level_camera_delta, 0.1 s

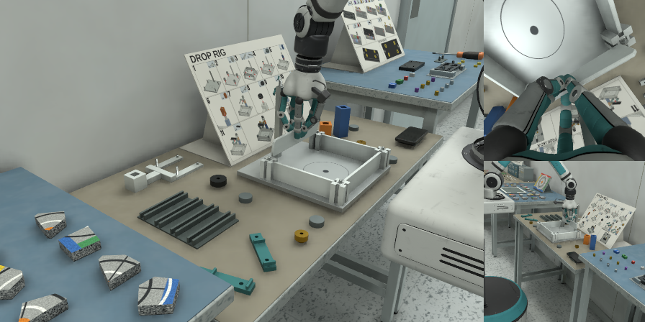R 138 368 964, -7 100 3, -78 -7 62, 8, tips 0 -6 148, 7 -2 151, 6 14 144, -6 13 144, -8 -2 147. Base. Camera 471, 0 42 91, 100 0 0

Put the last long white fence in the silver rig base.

R500501501500500500511t500528479i458513466m485473477r515473477l533510470 B500500500
